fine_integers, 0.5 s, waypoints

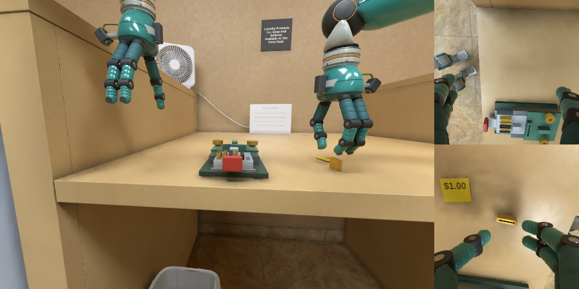R 446 -365 912, 0 0 -100, -98 18 0, 40, tips 0 -29 146, 12 28 146, -12 28 147. L 561 -4 1001, 0 0 -100, 90 -43 0, 126, tips 0 75 145, 12 -74 147, -12 -74 147. Head -18 8. Camera 182 -29 962, 94 -31 -14, -31 -95 0
44620,-36538,91239,20056,-24156,-27,4036,0,-2943,14557,1152,2787,14642,-1151,2818,14664,56065,-393,100101,26533,16819,-62,12610,0,7514,14544,1151,-7408,14653,-1152,-7408,14653,-3187,1414

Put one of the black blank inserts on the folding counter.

47377,-24347,93472,19792,-24419,-44,4022,0,-2768,14557,1151,2722,14633,-1152,2754,14656,56117,-350,100128,26526,16820,-69,12610,0,7515,14544,1151,-7408,14653,-1152,-7408,14653,-3187,1415
